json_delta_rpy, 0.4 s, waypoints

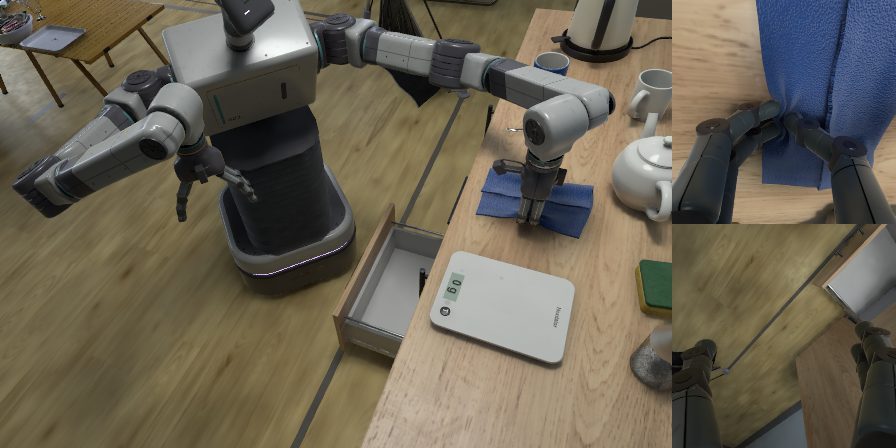R 564 -173 876, 0 0 -100, 0 100 0, 126, tips 0 -75 146, 12 74 147, -12 74 147. L 817 410 818, -5 6 -100, -71 70 7, 3, tips 0 9 146, 12 -12 147, -12 -11 147. Camera 1327 -98 1576, -65 14 -75, 34 93 -12

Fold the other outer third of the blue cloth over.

{"right": {"position": {"x": 0.5, "y": 0.4, "z": 0.2}, "rotation": {"roll": 0.0, "pitch": -0.1, "yaw": 0.0}, "index": {"index_x": 0.0, "index_y": -0.1, "index_z": 0.0}, "middle": {"middle_x": 0.0, "middle_y": -0.1, "middle_z": 0.0}}, "left": {"position": {"x": -5.6, "y": 8.2, "z": 5.5}, "rotation": {"roll": 0.4, "pitch": 1.0, "yaw": 0.4}, "grip": 0.00, "thumb": {"thumb_x": 0.0, "thumb_y": 0.1, "thumb_z": 0.1}, "index": {"index_x": 0.0, "index_y": 7.8, "index_z": -0.1}, "middle": {"middle_x": 0.0, "middle_y": 8.7, "middle_z": -0.1}}}
